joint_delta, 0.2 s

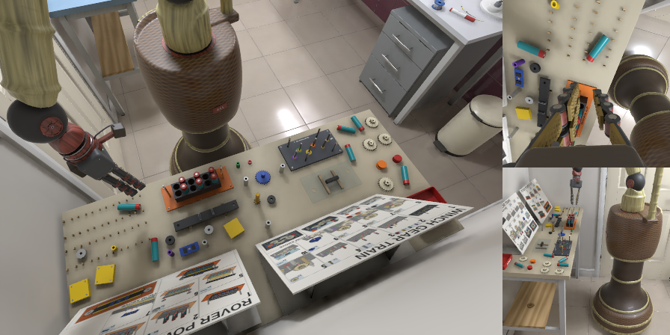R joints 52 21 24 100 17 41 20, 395 -380 134, 10 18 -98, -99 -8 -11, 23. Torso joints 250. Base. Camera 812 -298 774, -38 29 -88, 57 82 2

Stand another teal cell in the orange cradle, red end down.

R543543486461531533648500
